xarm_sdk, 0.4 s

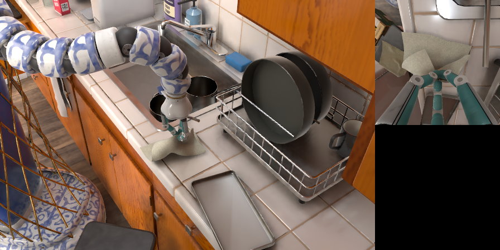R 736 -174 84, 0 0 -100, 97 24 0, 2, tips 0 -1 147, 4 8 148, -14 9 143. Camera 949 -1081 964, -14 73 -67, 98 19 0
arm.set_servo_cartesian([735.7, -173.8, 84.3, 180.0, 0.0, 104.1])
arm.set_gripper_position(10)
arm.move_thumb(0.0, -1.0, 146.7)
arm.move_index(4.1, 7.6, 148.3)
arm.move_middle(-14.1, 9.1, 143.2)

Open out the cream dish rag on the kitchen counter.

arm.set_servo_cartesian([769.3, -207.3, 76.6, 180.0, 0.1, 104.1])
arm.set_gripper_position(116)
arm.move_thumb(0.0, 21.3, 131.2)
arm.move_index(-23.7, -13.2, 123.1)
arm.move_middle(4.0, -2.0, 132.0)
